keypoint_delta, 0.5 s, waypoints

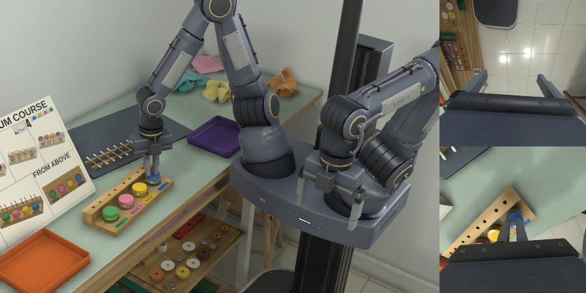R -150 913 1355, 0 100 0, 91 0 41, 12. L 259 713 932, 0 100 0, 79 0 -61, 110. Base. Camera 977, 3 52 85, 100 -5 0

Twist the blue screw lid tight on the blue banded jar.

R501509501498500505502500493 L500500500 B500500500
